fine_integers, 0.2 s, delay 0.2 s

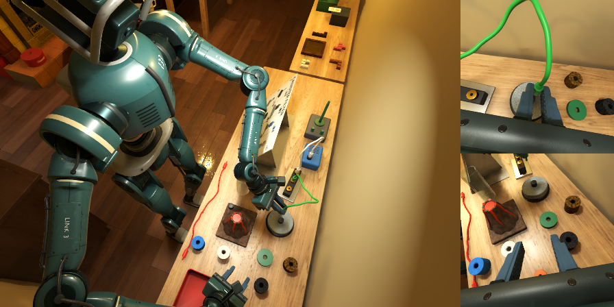R 488 -321 155, 20 68 -70, 96 -28 0, 44. L 561 -66 153, 71 -10 -70, -13 -99 1, 13. Base. Camera 505 -407 996, -20 50 -85, 94 35 -1
48831,-32063,15517,-20281,-15306,-8478,4382,56076,-6627,15345,28425,-1813,11900,1286,0,0,0

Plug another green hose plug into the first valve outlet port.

48826,-32069,15503,-20274,-15304,-8477,4382,56259,-6755,11203,28406,-1836,12026,0,-4,5,0
